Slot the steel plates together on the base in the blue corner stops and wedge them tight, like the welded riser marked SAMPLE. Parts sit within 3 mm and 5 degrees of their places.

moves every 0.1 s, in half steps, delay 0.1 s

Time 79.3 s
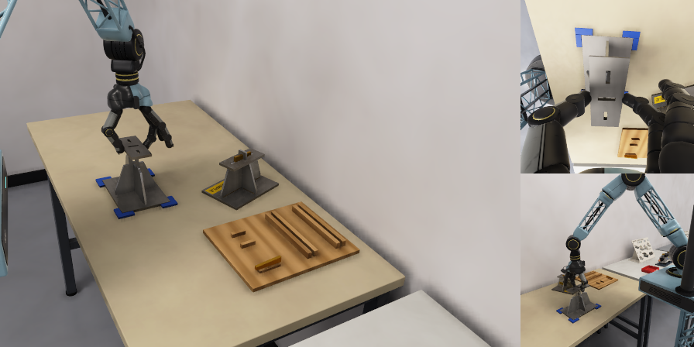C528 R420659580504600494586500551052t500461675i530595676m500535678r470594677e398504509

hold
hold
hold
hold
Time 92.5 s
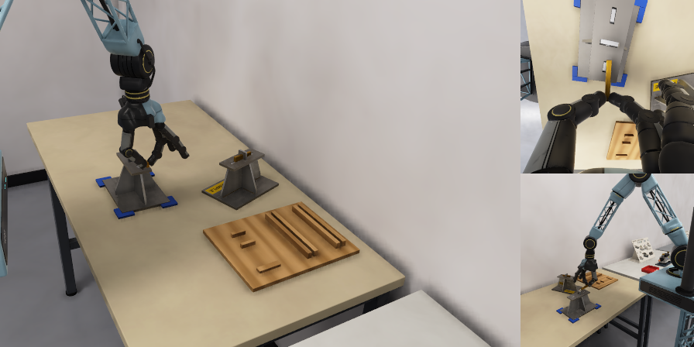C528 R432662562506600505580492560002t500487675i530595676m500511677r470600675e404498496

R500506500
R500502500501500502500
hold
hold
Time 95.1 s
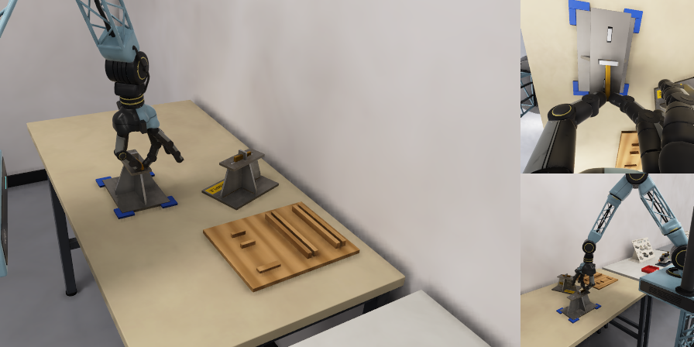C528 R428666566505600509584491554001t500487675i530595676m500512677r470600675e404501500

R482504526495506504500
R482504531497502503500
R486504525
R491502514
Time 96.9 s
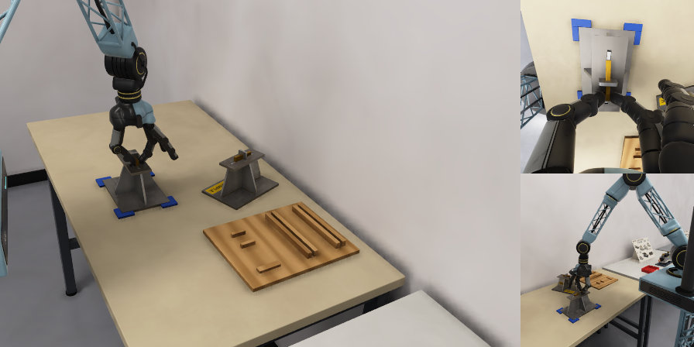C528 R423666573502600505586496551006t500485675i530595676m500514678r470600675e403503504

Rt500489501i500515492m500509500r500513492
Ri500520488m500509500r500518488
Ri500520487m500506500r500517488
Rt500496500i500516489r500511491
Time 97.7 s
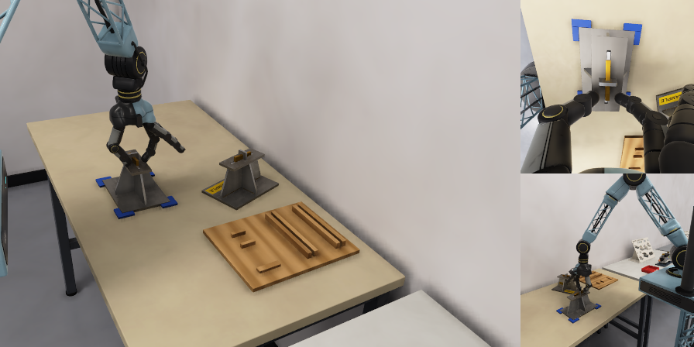C528 R423665573502600505586496551027t500473676i530624658m500524678r470622659e403502503

R500430500
R500418500
R500416500i500501499
R500418500
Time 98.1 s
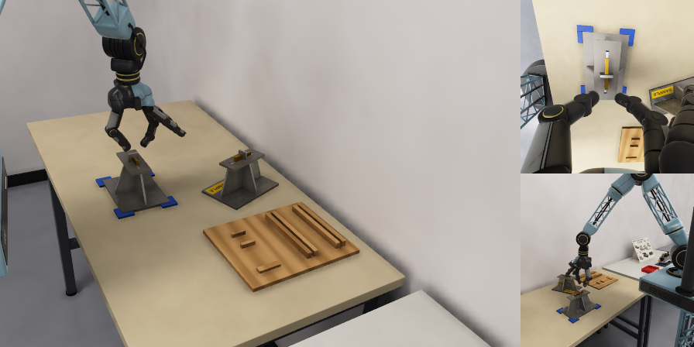C528 R423651573502600506586495551026t500474676i530624657m500524678r470625657e399496495

R500424500
R500442500
R501464502
R501484502
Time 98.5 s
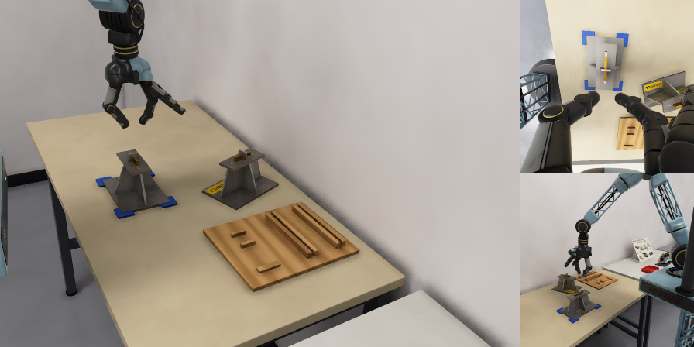C528 R423635573502600506586495551026t500474676i530625657m500524678r470625657e394491486

hold
hold
hold
hold
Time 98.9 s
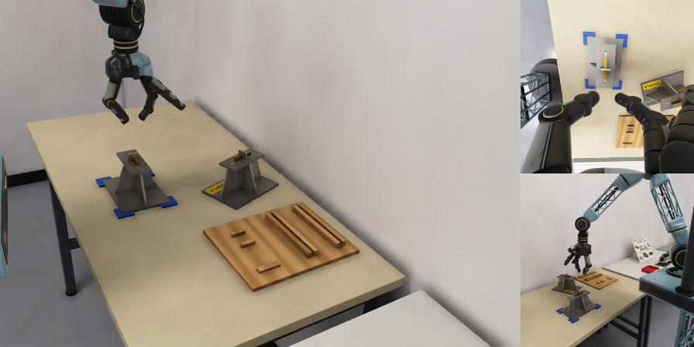C528 R423633573502600505586495551026t500474676i530625657m500524678r470625657e393490485

hold
hold
hold
hold
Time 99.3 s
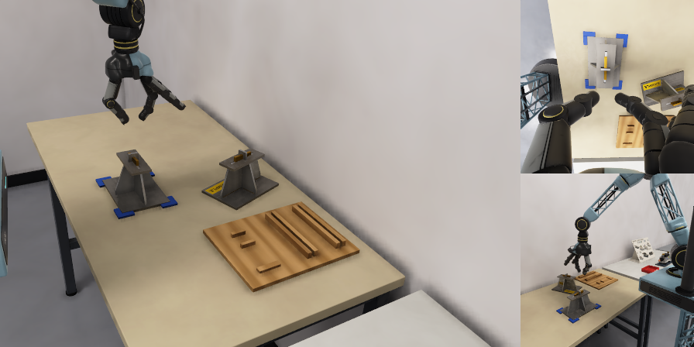C528 R423633573502600505586495551026t500474676i530625657m500524678r470625657e393490485

hold
hold
hold
hold
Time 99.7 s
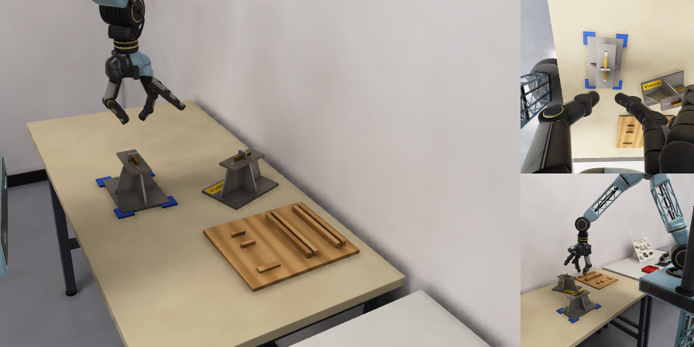C528 R423633573502600505586496551026t500474676i530625657m500524678r470625657e393490485

done
